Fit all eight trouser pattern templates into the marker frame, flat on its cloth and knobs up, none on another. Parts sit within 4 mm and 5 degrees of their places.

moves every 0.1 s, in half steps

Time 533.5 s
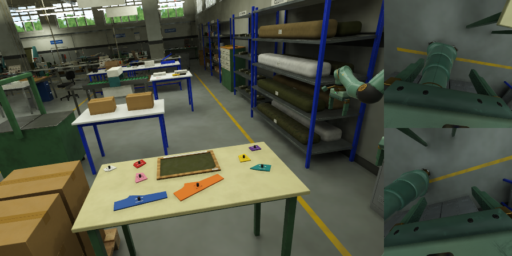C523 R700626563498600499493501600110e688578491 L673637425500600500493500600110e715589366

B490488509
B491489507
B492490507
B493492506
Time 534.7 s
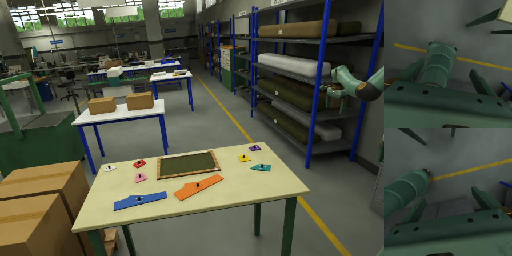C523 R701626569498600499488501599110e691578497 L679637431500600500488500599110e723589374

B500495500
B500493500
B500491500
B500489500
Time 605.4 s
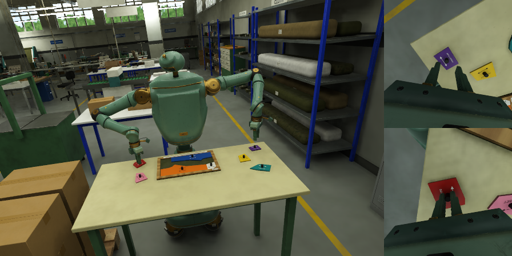C523 R395690568501600502561501421013e334610600 L592673588501600500447500416037e603578647

R500480502
R502466500
R504456499
R512462498500502500500
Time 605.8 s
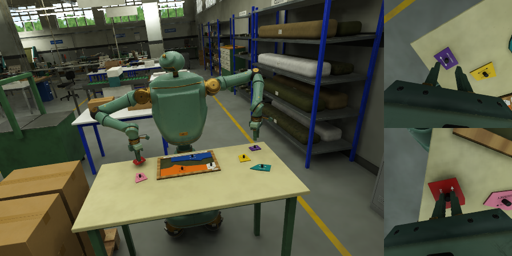C523 R395683568501600501561500421013e333606600 L592673588501600500447500416037e603578647

R521474494500504500500
R530486489500504500500
R540496487502504500500
R554500482502506500500
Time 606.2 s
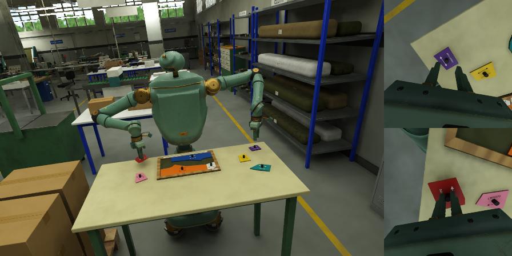C523 R402680566501600502558501419013e336614596 L592673588501600500447500416037e603578647

R563498479500508500500
R575498479498510500500
R586500481500512500500
R594502480500512500500
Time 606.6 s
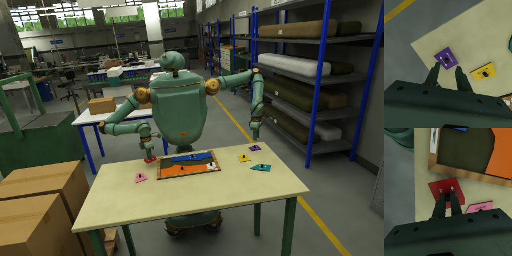C523 R418680562501600502552501415013e349630585 L592673588501600500447500416037e603578647

R598502479500512500500
R600500480500512500500e594540435
R600500482500512498500e596532443
R597498485500512498500e592520447
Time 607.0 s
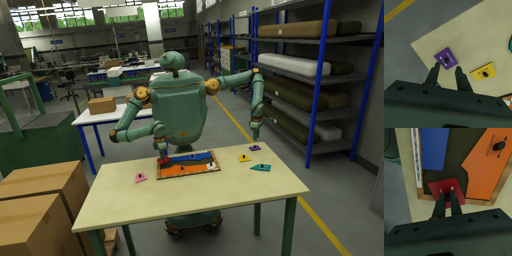C523 R440681557501600502544501410013e370639570 L592673588501600500447500416037e603578647

R593496488498512498500e589512454
R594498492498514498500e591508462
R594500494500514498500e592506470
R595500496500512498500e592504478
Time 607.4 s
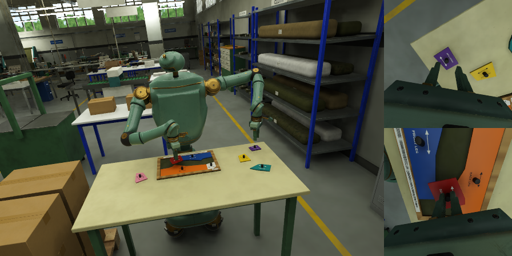C523 R461680555501600501535501406013e390641561 L592673588501600500447500416037e603578647

R595500498500512498500e593502484
R595500498500512498500e592500490
R593498500500512498500e591498498
R590498503500514498500e586498505
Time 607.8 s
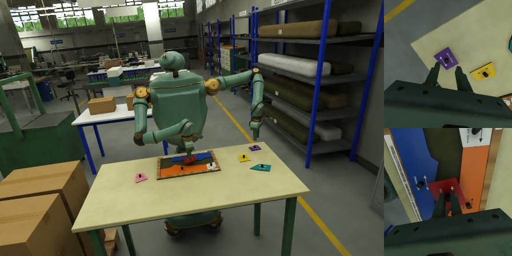C523 R482680555501600501526501403013e411640559 L592673588501600500447500416037e603578647

R582500504500512498500
R574500505500510498500
R564498507500508498500
R554498507500508498500
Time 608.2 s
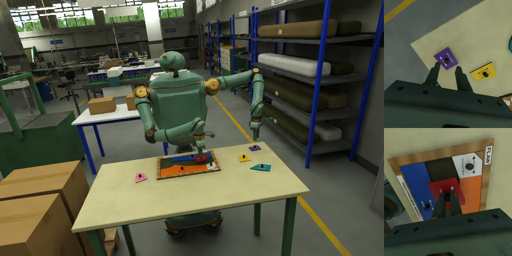C523 R499680556501600501518501402013e428638561 L592673588501600500447500416037e603578647

R544498507500506498500
R531502505500504498500
R523508504500504498500e521508517
R515514504
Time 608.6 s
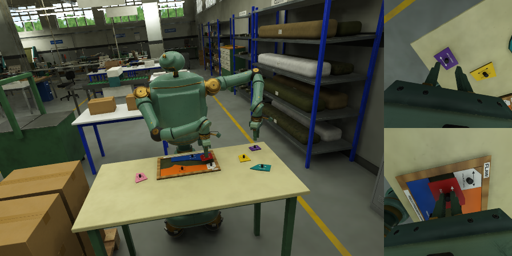C523 R507681557501600501514501401013e435638563 L592673588501600500447500416037e603578647

R505518503
R500518502
R498516500
R498514502
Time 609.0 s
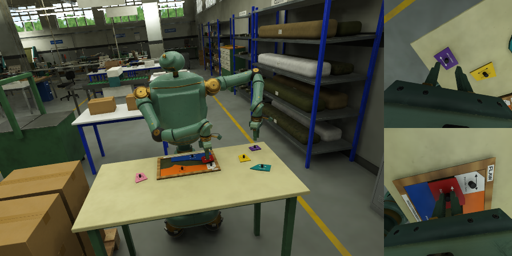C523 R508685557502600501514501401013e436640565 L592673588501600500447500416037e603578647

R500510502
R500506500
hold
hold
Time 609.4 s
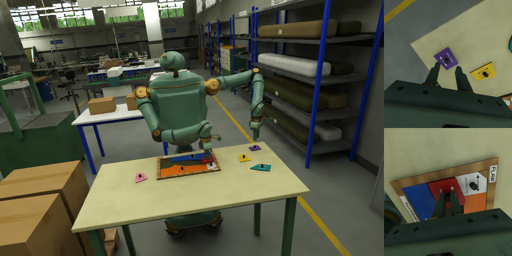C523 R508687557502600501514501401013e436640566 L592673588501600500447500416037e603578647

hold
R498500502
hold
R500502502
R501502504
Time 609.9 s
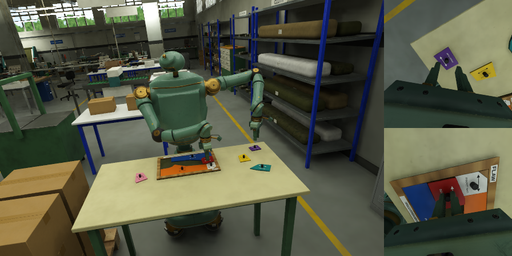C523 R507687558502600501514501401013e435641566 L592673588501600500447500416037e603578647

R499502504
R498500502
hold
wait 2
R500500500500498498500
